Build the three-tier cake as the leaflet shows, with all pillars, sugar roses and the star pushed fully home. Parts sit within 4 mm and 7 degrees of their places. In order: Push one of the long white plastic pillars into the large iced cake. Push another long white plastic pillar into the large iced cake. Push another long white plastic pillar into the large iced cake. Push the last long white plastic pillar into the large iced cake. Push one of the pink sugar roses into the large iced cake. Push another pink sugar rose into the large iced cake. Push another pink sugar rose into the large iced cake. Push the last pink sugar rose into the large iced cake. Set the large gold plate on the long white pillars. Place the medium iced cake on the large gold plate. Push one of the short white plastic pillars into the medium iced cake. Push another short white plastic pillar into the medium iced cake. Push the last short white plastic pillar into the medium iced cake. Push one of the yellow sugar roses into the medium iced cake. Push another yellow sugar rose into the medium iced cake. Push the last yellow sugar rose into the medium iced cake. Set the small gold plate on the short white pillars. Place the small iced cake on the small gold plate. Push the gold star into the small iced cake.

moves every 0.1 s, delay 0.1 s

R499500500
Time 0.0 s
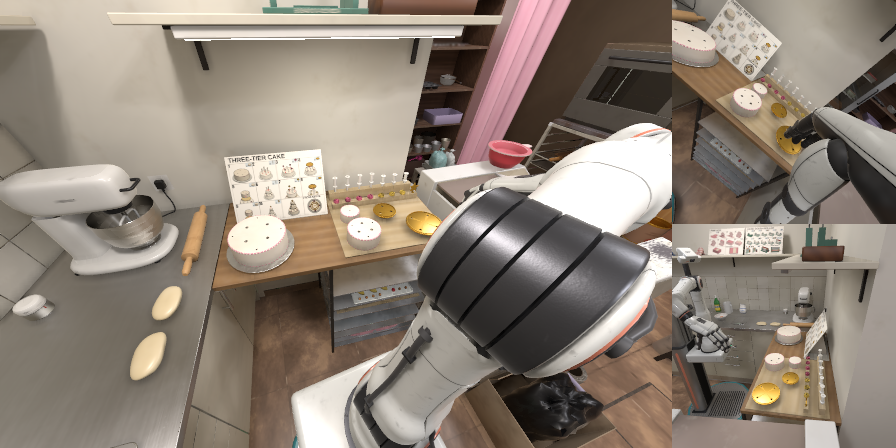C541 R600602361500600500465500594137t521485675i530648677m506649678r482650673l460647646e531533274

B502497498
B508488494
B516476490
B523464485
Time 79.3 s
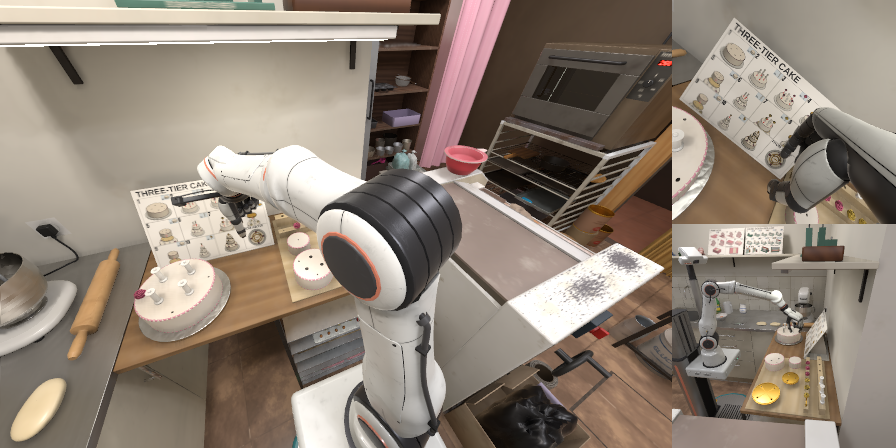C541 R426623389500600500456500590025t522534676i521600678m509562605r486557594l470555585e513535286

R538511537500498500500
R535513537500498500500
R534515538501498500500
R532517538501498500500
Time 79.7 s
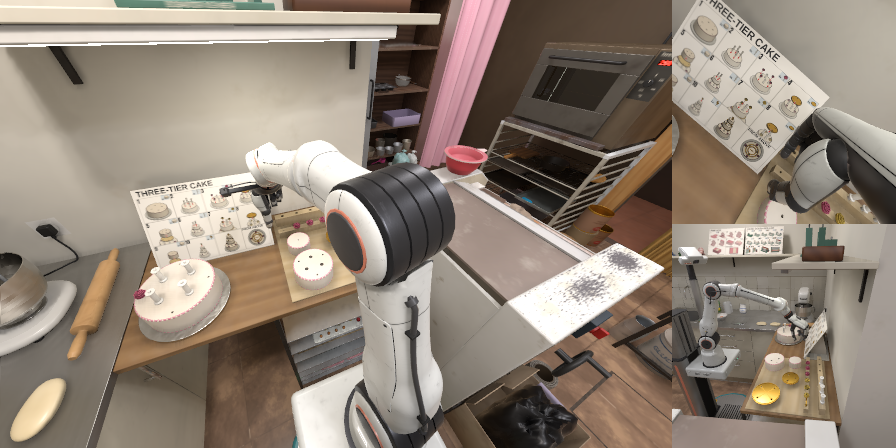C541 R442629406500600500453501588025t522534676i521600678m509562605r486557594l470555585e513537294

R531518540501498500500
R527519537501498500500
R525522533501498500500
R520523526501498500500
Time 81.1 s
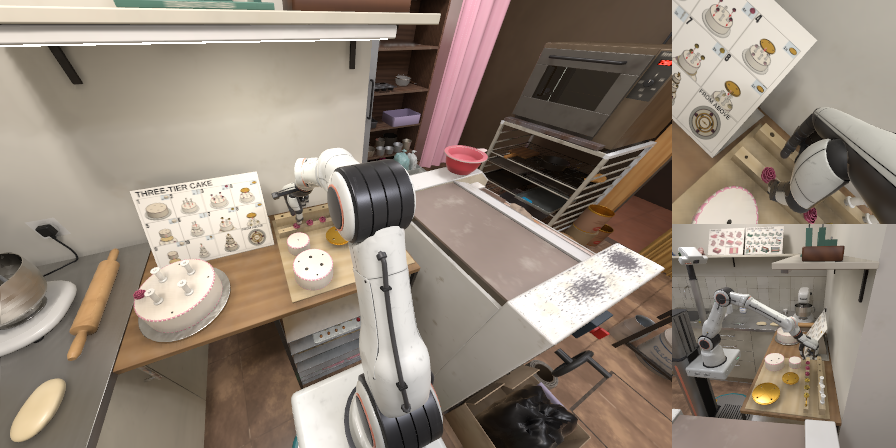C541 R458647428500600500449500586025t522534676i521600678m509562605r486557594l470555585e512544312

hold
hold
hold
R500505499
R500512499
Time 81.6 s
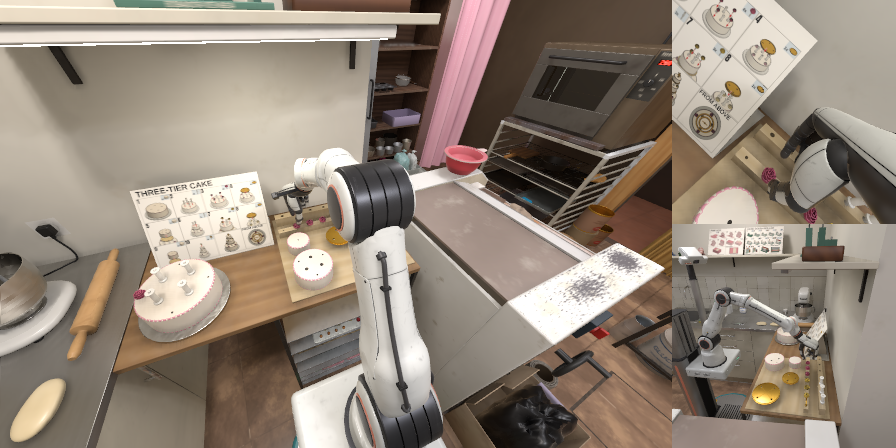C541 R458648428500600500449500586025t522534676i521600678m509562605r486557594l470555585e512545312

R500518498
R501519498
R501514498
R502507498
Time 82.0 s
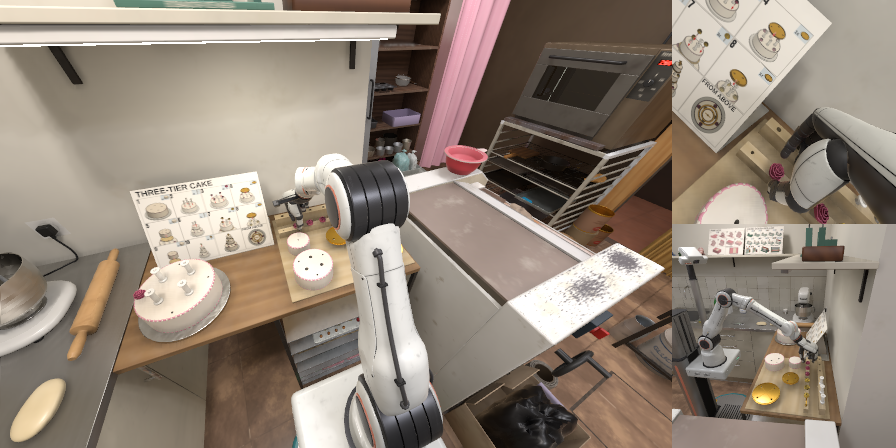C541 R458655428501600500449500586025t522534676i521600678m509562605r486557594l470555585e511546315

R501503498
R501501499
hold
hold
Rt499502500i500496500
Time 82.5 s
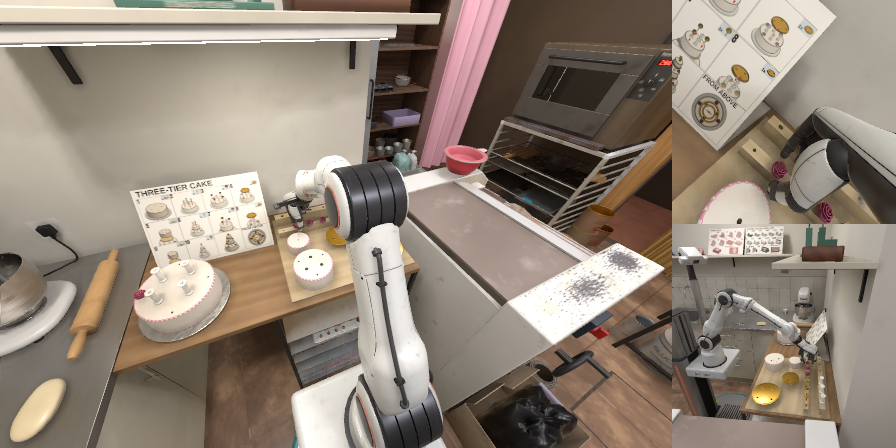C541 R458657428500600500449500586025t522534676i521600678m509562605r486557594l470555585e511546315

Rt499504500i500494500
Ri500494499
Rt500504500i500494499
Rt500503500i500495500
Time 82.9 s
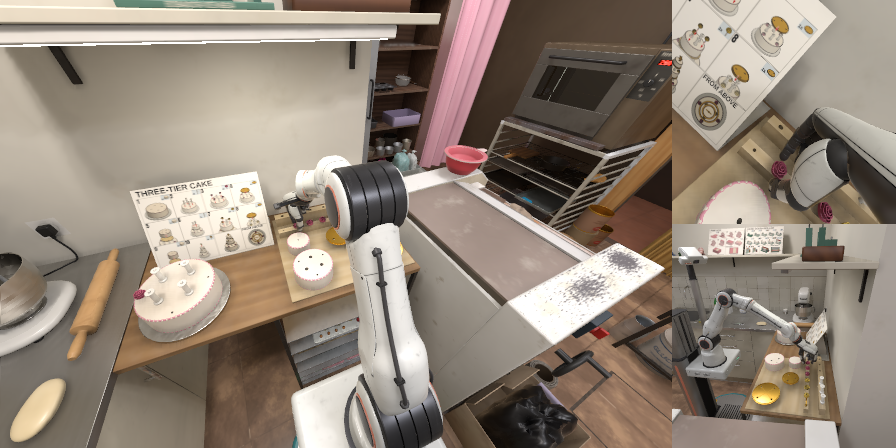C541 R458657428500600500449500586018t521538676i522593678m509562605r486557594l470555585e511546315

Rt500503500
Rt500504500i500496500
Rt500504500i500495500
Rt500504500i500495500
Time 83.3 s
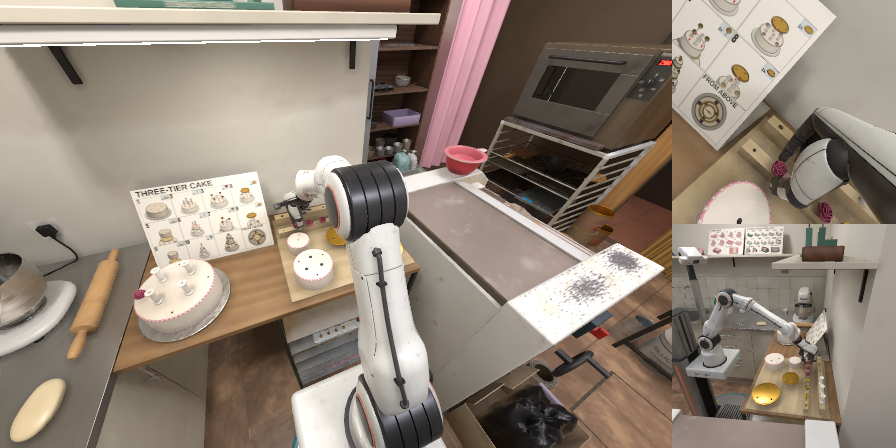C541 R458657428500600500449500586012t521542677i522589678m509562605r486557594l470555585e511546315

Rt500502499i500497499
Rt501506499i501494498m500500496r500501496l500501497
Rt501507498i501494498r500500496l501501496
Rt501509498i501493498m500500495r500500496
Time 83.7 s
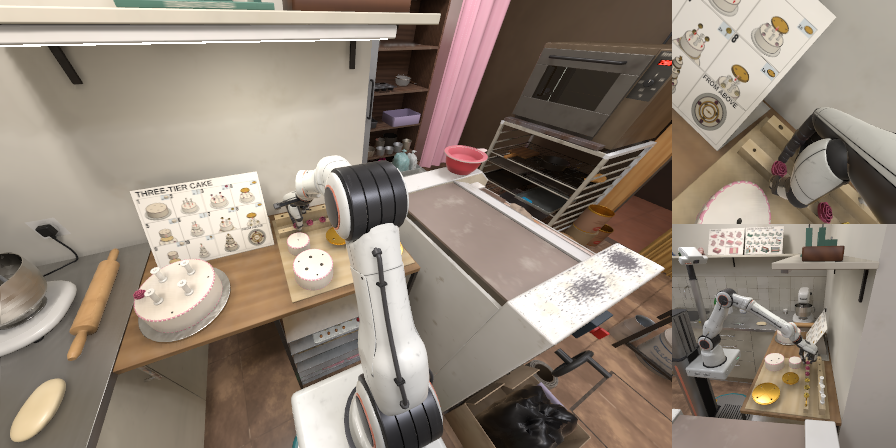C541 R458657428500600500449500586011t522542677i522587678m509562602r486557591l470556582e511546315

Rm500500495r500500496l501501496
R501498499r500500496
R501492498m500500496r500501496l500501497
R501483498m500500496r500501496l500501497
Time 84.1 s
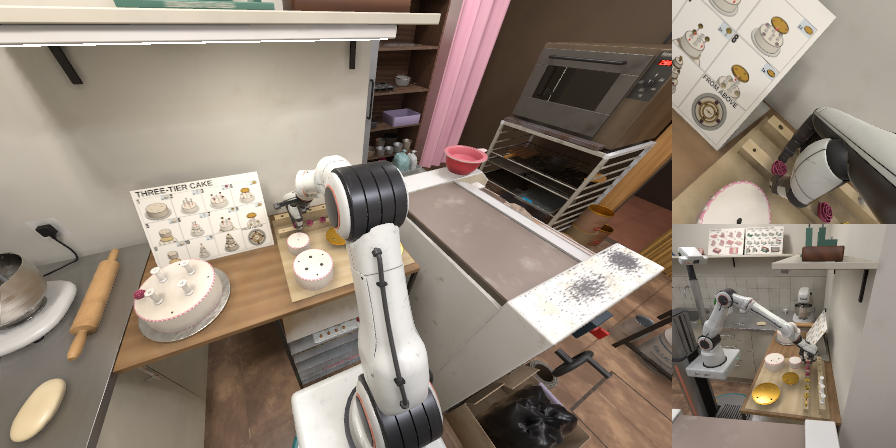C541 R458656427501600500449500586011t522543676i522587678m509563597r486557586l470557578e511546314

R501471498
R500463495t500507498m500500496r500501496l500501497
R494461482
R486462469m500500496r499501497l500501497
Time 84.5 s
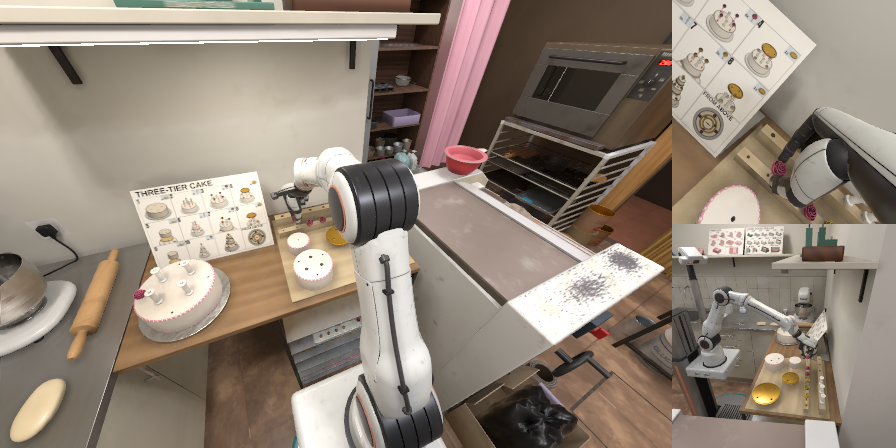C541 R457641424500600500449500586011t521543676i522587678m510563592r486558582l469559574e513542307

R477466463
R470471463m500501497r499502498
R463478463499499500500
R460482463
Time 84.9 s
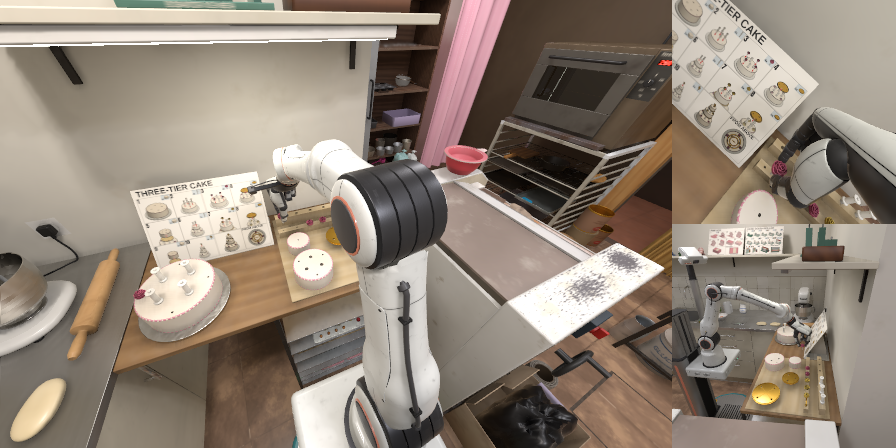C541 R445629409500600501449499586012t521543676i522587678m510564589r486560579l469559572e514537295

R458487465
R457488468
R455490470499499500500
R452491472
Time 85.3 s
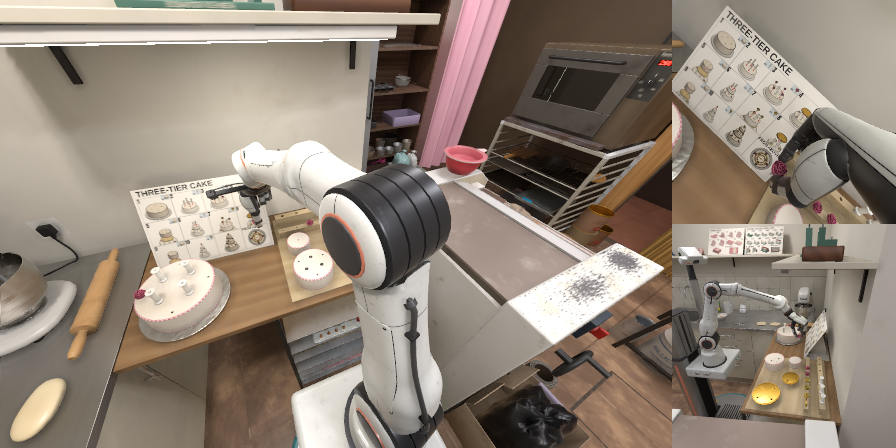C541 R426624395501600501448500586012t521543676i522587678m510564589r486560579l469559572e511536290

R452494473
R453495473
R453496474
R451496474500499501500
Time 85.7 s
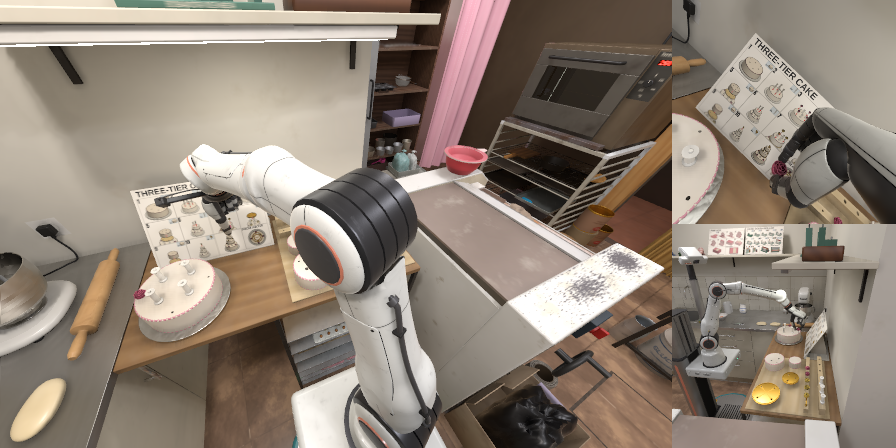C541 R404622383501600500448500586012t521543676i522587678m510564589r486560579l469559572e503538291

R452500476
R453503477
R457507481
R460510484
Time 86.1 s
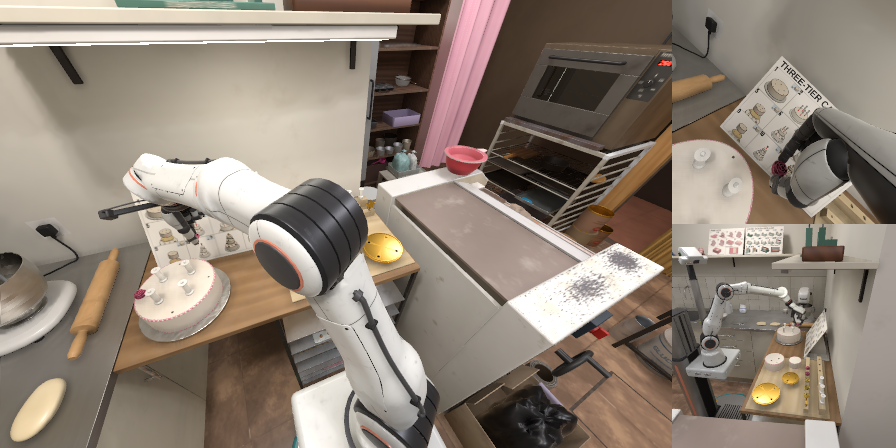C541 R383623373501600500448500585012t521543676i522587678m510564589r486560579l469559572e491543293

R465513487
R472514489500499501500
R482516492
R491517496
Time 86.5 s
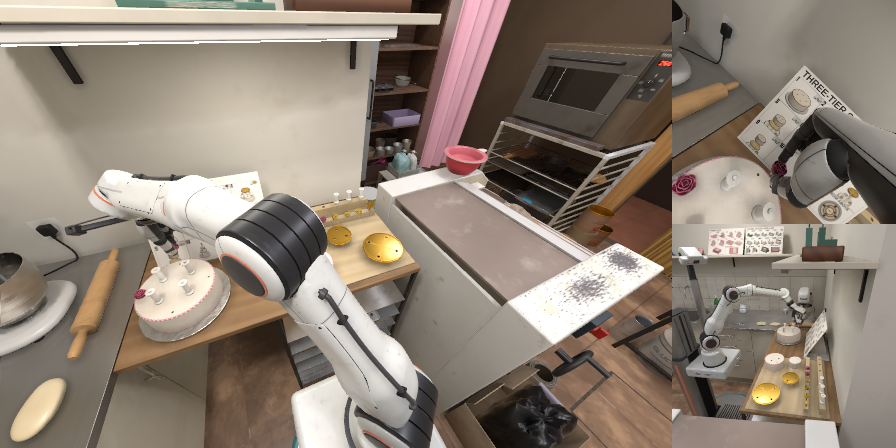C541 R370630369501600500447501585012t521543676i522587678m510564589r486560579l469559572e482549295

R497513499
R500508500
R501503500
hold
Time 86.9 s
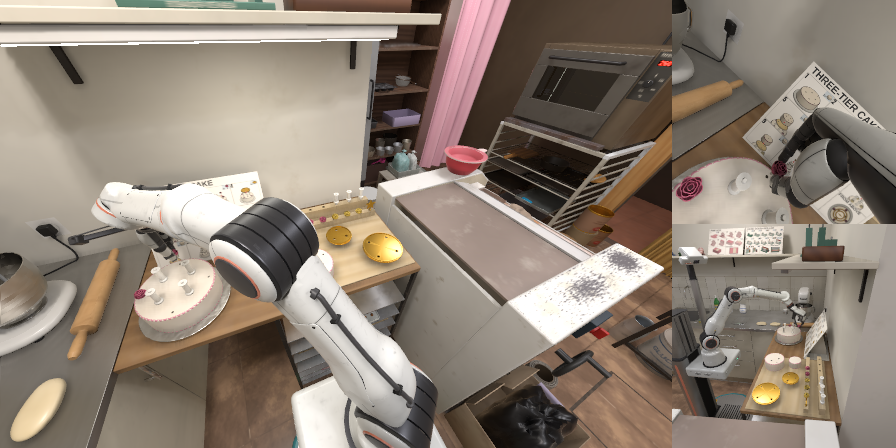C541 R369635369501600500447500585012t521543676i522587678m510564589r486560579l469559572e480550295

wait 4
R502498499
hold
R502498500
hold
hold
hold
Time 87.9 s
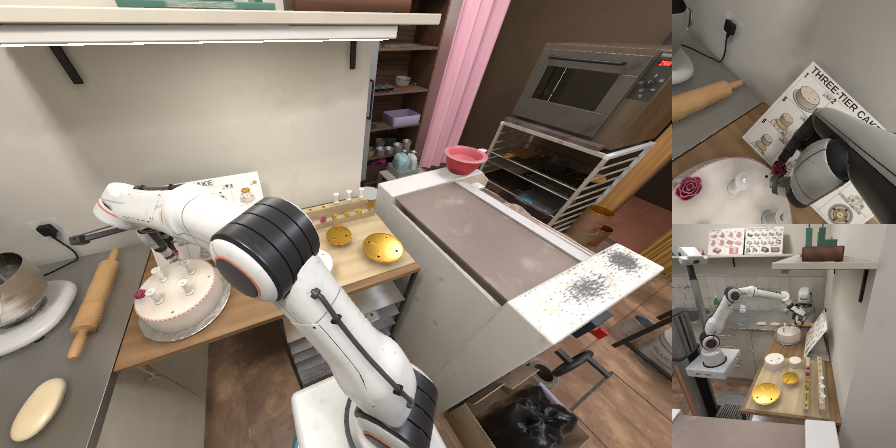C541 R369634369500600500447500585012t521543676i522587678m510564589r486560579l469559572e481550295

R501501498
R502502497501500501500
R502503497
R502503497
R502504499
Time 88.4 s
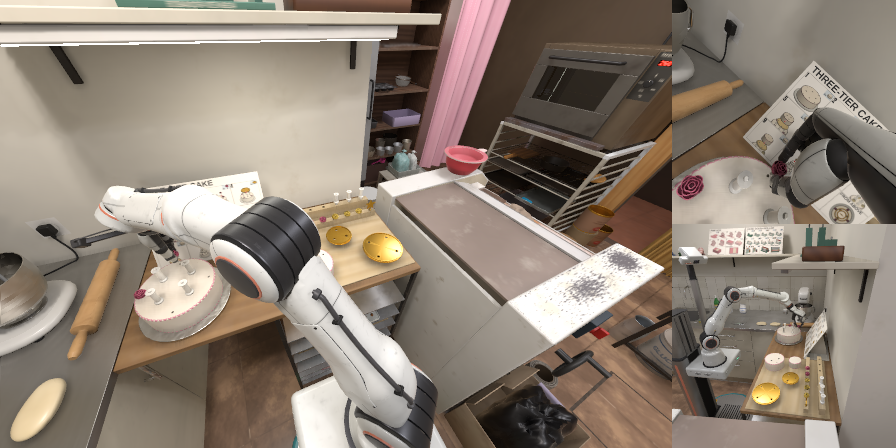C541 R369636368500600501447499585012t521543676i522587678m510564589r486560579l469559572e481549295

R501503500
R502502501
R502501501
R502502500
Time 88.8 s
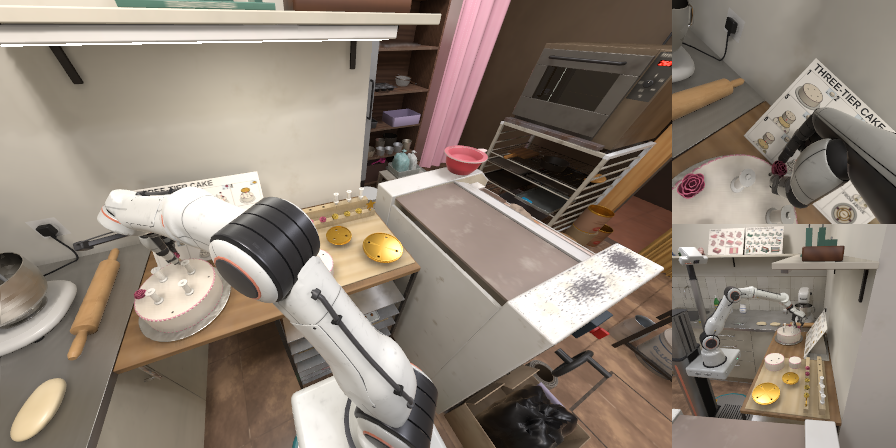C541 R369638368500600501447499585012t521543676i522587678m510564589r486560579l469559572e481550295

R501503499
R501504499
R501504500
R501504500
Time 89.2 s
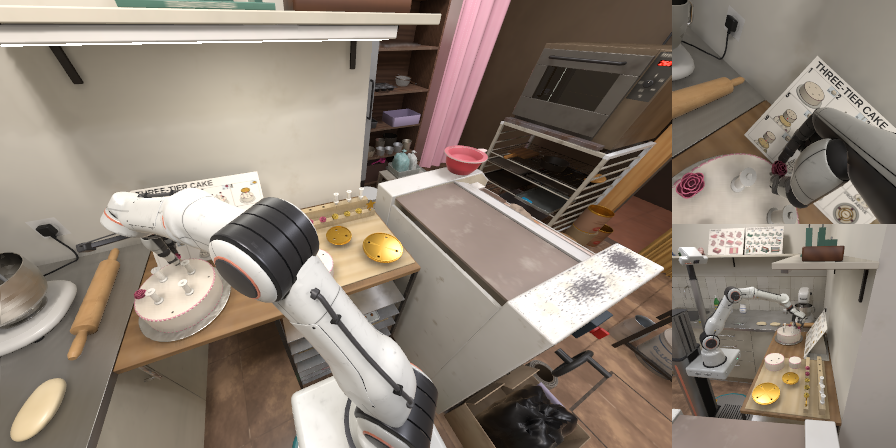C541 R369640368500600501447499585012t521543676i522587678m510564589r486560579l469559572e480550295

R501504499
R502503499
R502503499
R502503499
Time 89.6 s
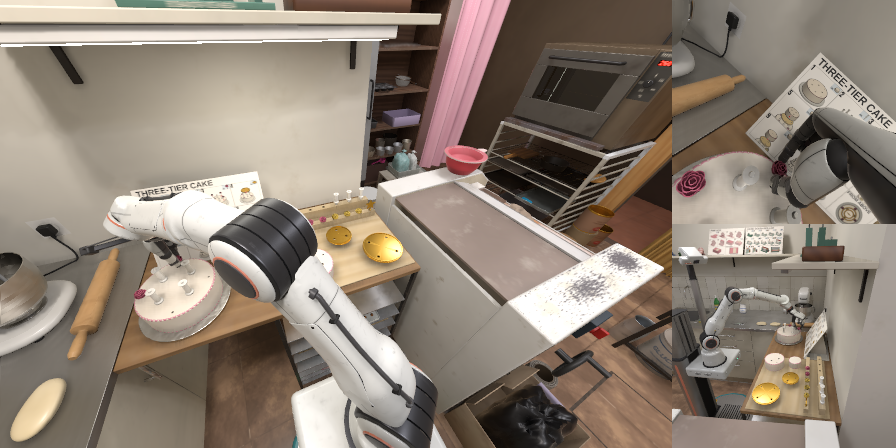C541 R369642368500600501447499585012t521543676i522587678m510564589r486560579l469559572e480550296

R502504499
R502503499
R502503500
hold
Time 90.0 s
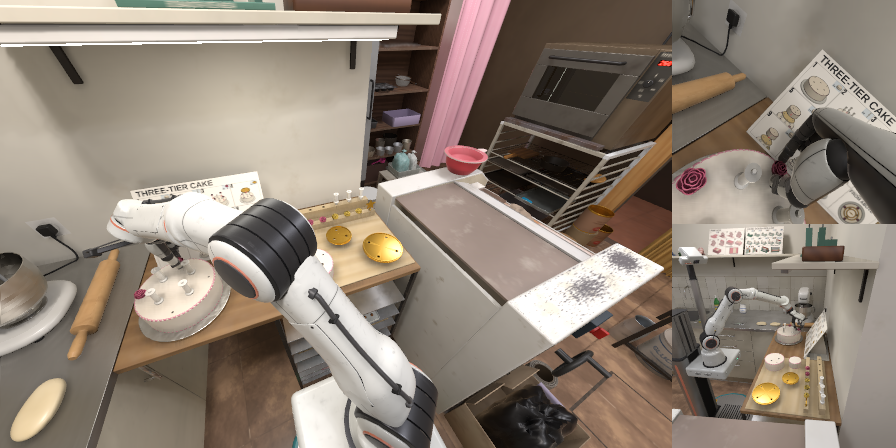C541 R369644368500600501447499585012t521543676i522587678m510564589r486560579l469559572e480550296

hold
hold
R501498499
hold
hold
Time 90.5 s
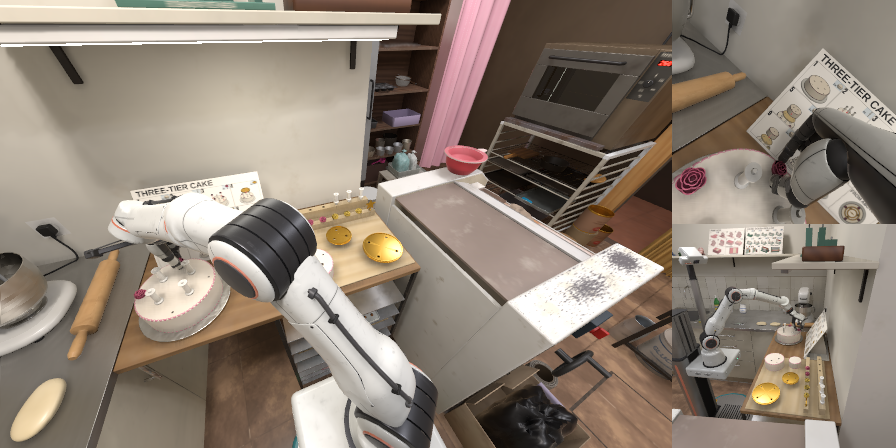C541 R369644368500600501447499585012t521543676i522587678m510564589r486560579l469559572e480551296

hold
hold
Rt500504499i500495499
Rt500501500i500499500
Rt500499500i500501500
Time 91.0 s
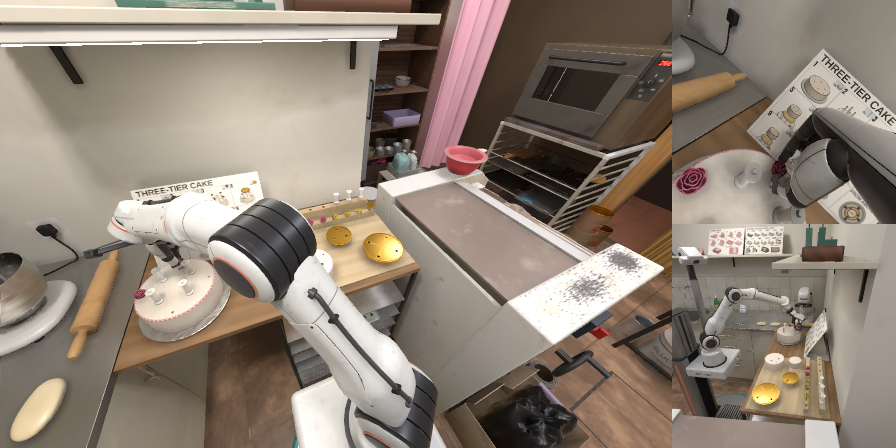C541 R369644368500600501447499585012t521542676i522588678m510564589r486560579l469559572e480551296

Rt500498500i500501500
Rt500498500i500502500
Rt500498500i500502500
Rt500493500i499509500m500498504r500499502l501498503
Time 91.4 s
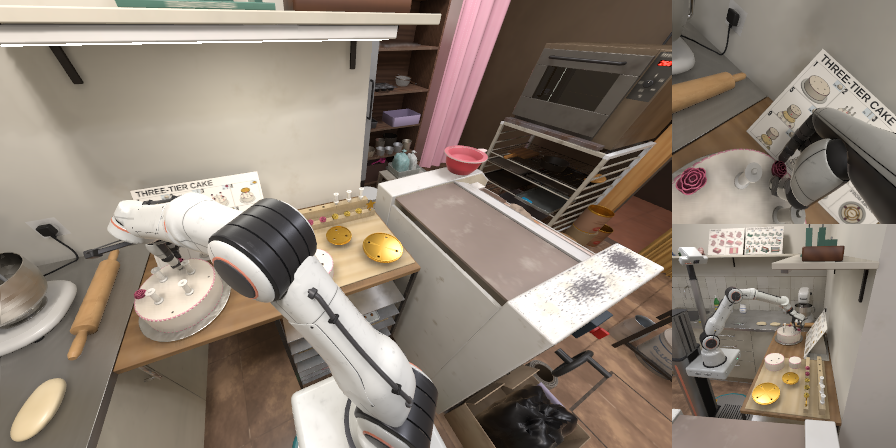C541 R369644368500600501447499585016t521540676i522590678m510564589r486560579l469559572e480551296

Rt500494500m500499506r500499505l500498505
Ri500506500m500496508r500499505l501497508
Rm499500509r500498509
Rr500499507l500500504
